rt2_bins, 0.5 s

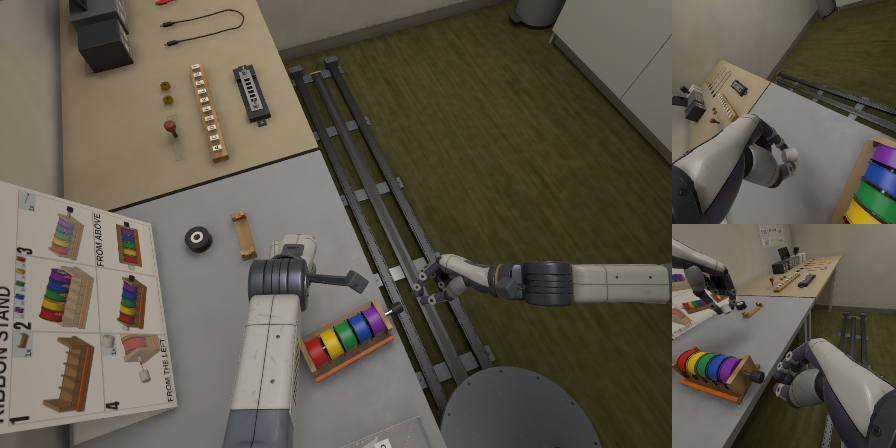R 419 118 60, 7 70 -71, 99 -11 0, 3, tips 15 38 125, 24 56 125, 6 56 126, -10 40 66, -21 39 60. L 563 291 127, -3 6 -100, -81 58 7, 5, tips 16 -34 124, 16 -64 125, 7 -45 63, -10 -42 56, -22 -42 51. Base. Camera 300 373 814, 41 -24 -88, -56 -82 -4

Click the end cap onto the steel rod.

0 128 128 128 128 128 128 245 128 128 128 128 128 128 128 128 128 128 128 128 128 128 128 103 161 129 80 168 162 255 128 128 128 128 128 128 128 128 128 128 128 128 128 128 128 128 128 128
